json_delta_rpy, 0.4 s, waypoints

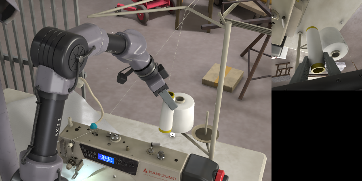R 501 243 333, 51 -4 -86, 8 100 1, 37. Camera -38 -756 1182, 32 75 -58, 92 -39 0

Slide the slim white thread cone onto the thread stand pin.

{"arm": {"position": {"x": 76.7, "y": -32.4, "z": 52.1}, "rotation": {"roll": -0.8, "pitch": -6.5, "yaw": 7.9}, "grip": 0.26}}
